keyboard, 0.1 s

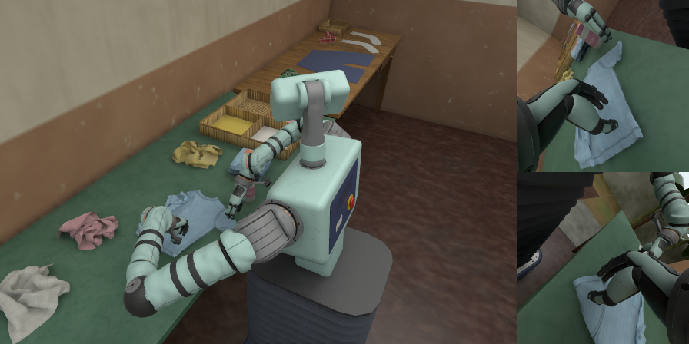R -67 956 1017, -12 99 7, -51 -1 -86, 30, tips 13 18 104, 18 61 105, 4 60 105. L -255 955 893, -12 99 7, -43 1 -90, 31, tips 13 -17 104, 18 -61 105, 3 -61 105. Base. Camera 1016, 1 60 80, 100 -2 0

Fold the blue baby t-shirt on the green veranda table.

R> a1 f9 l1 L> f9 s1 l1 x1
